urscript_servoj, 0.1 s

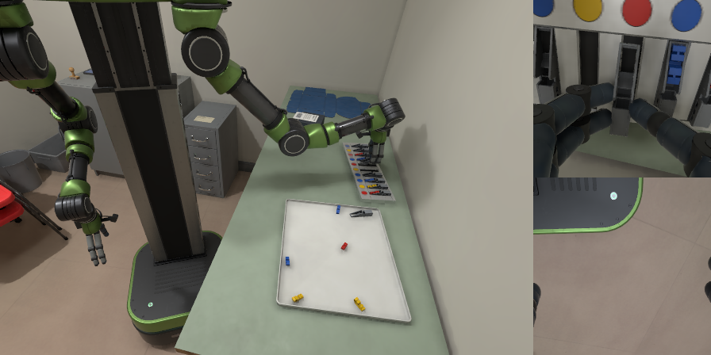R joints -4 -46 121 0 -105 -2, 116 -214 652, 15 3 -99, 98 9 15, 126, tips 0 -75 146, 12 74 147, -12 74 147. L joints 84 37 72 -35 -95 -108, 89 844 871, 8 6 -100, -95 30 -5, 10, tips 0 14 145, 12 -13 147, -12 -14 146. Torso joints 557. Base. Camera 860 175 1476, -76 22 -62, 25 97 3
servoj([-0.0618, -0.8112, 2.1042, 0.0019, -1.8406, -0.0362]) # right
rq_move(0) # right
set_thumb([0.000, -0.075, 0.146]) # right
set_index([0.012, 0.074, 0.147]) # right
set_middle([-0.012, 0.074, 0.147]) # right
servoj([1.4706, 0.6412, 1.2643, -0.6169, -1.6618, -1.8767]) # left
rq_move(234) # left
set_thumb([0.000, 0.014, 0.145]) # left
set_index([0.012, -0.013, 0.147]) # left
set_middle([-0.012, -0.014, 0.146]) # left
set_torso([0.557])
set_base([0.000, 0.000, 0.0000])

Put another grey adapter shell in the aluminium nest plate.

servoj([1.4741, 0.6407, 1.2432, -0.6163, -1.6462, -1.8604]) # left
rq_move(255) # left
set_thumb([0.000, 0.006, 0.142]) # left
set_index([0.012, -0.006, 0.144]) # left
set_middle([-0.012, -0.007, 0.145]) # left
set_base([0.000, 0.000, -0.0001])
